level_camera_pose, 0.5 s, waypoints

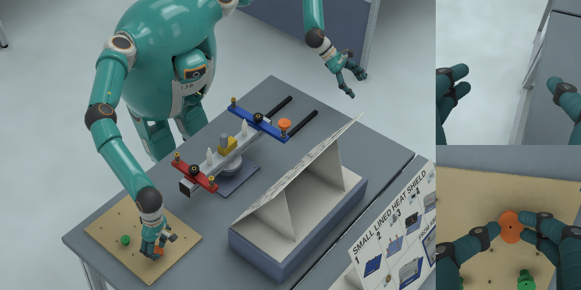R -220 1526 1018, 0 100 0, -55 0 -83, 20, tips 0 -17 142, 12 19 145, -12 21 145. L 466 1460 1668, 66 67 -33, -46 1 -89, 90, tips 0 54 146, 12 -53 147, -12 -53 146. Base. Camera 1560, -2 73 69, 100 3 0
R445882505500600500445500417020t500500500i500500500m500500500 L616865667566567467454501411090t500500500i500500500m500500500 B500500500

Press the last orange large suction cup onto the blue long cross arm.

R449869513503600491449494414004t500529484i500474488m500472487 Lm500500501
